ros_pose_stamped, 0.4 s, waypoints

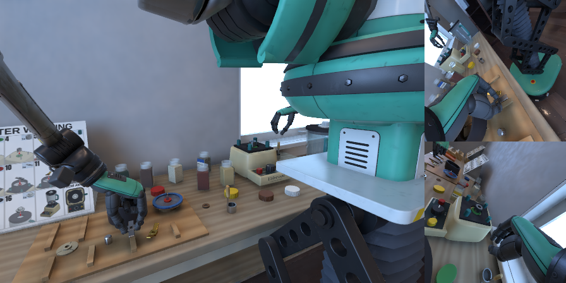R 539 -271 150, 12 24 -96, 42 87 26, 10, tips 15 35 124, 21 59 125, 4 60 125, -12 60 122, -27 62 109. L 242 394 49, -1 0 -100, -2 100 0, 3, tips 15 -34 125, 15 -60 126, 7 -44 65, -10 -42 58, -21 -41 52. Base. Camera -214 372 343, 90 -36 -24, -38 -92 -3
right_pose: {position: {x: 0.5394, y: -0.2706, z: 0.1501}, orientation: {x: 0.223, y: 0.966, z: 0.130, w: 0.031}}
right_gripper: {position: 0.0096}
right_thumb: {thumb_x: 0.0152, thumb_y: 0.0347, thumb_z: 0.1244}
right_index: {index_x: 0.0208, index_y: 0.0590, index_z: 0.1253}
right_middle: {middle_x: 0.0038, middle_y: 0.0596, middle_z: 0.1253}
right_ring: {ring_x: -0.0123, ring_y: 0.0598, ring_z: 0.1220}
right_little: {little_x: -0.0272, little_y: 0.0616, little_z: 0.1092}
left_pose: {position: {x: 0.2422, y: 0.3939, z: 0.0493}, orientation: {x: 0.009, y: -1.000, z: -0.002, w: 0.003}}
left_gripper: {position: 0.0035}
left_thumb: {thumb_x: 0.0148, thumb_y: -0.0340, thumb_z: 0.1250}
left_index: {index_x: 0.0154, index_y: -0.0605, index_z: 0.1258}
left_middle: {middle_x: 0.0067, middle_y: -0.0445, middle_z: 0.0650}
left_ring: {ring_x: -0.0100, ring_y: -0.0416, ring_z: 0.0576}
left_little: {little_x: -0.0215, little_y: -0.0409, little_z: 0.0524}
base: {forward: 0.0000, left: 0.0000, turn_left: 0.000}

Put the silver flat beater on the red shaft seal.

right_pose: {position: {x: 0.5394, y: -0.2706, z: 0.1501}, orientation: {x: 0.223, y: 0.966, z: 0.129, w: 0.031}}
right_gripper: {position: 0.0106}
right_thumb: {thumb_x: 0.0151, thumb_y: 0.0347, thumb_z: 0.1245}
right_index: {index_x: 0.0208, index_y: 0.0591, index_z: 0.1250}
right_middle: {middle_x: 0.0038, middle_y: 0.0594, middle_z: 0.1250}
right_ring: {ring_x: -0.0124, ring_y: 0.0598, ring_z: 0.1221}
right_little: {little_x: -0.0273, little_y: 0.0615, little_z: 0.1092}
left_pose: {position: {x: 0.2682, y: 0.3662, z: 0.0737}, orientation: {x: 0.172, y: -0.985, z: -0.003, w: 0.002}}
left_gripper: {position: 0.0000}
left_thumb: {thumb_x: 0.0158, thumb_y: -0.0421, thumb_z: 0.1221}
left_index: {index_x: 0.0167, index_y: -0.0521, index_z: 0.1230}
left_middle: {middle_x: 0.0066, middle_y: -0.0443, middle_z: 0.0653}
left_ring: {ring_x: -0.0105, ring_y: -0.0411, ring_z: 0.0580}
left_little: {little_x: -0.0211, little_y: -0.0409, little_z: 0.0522}
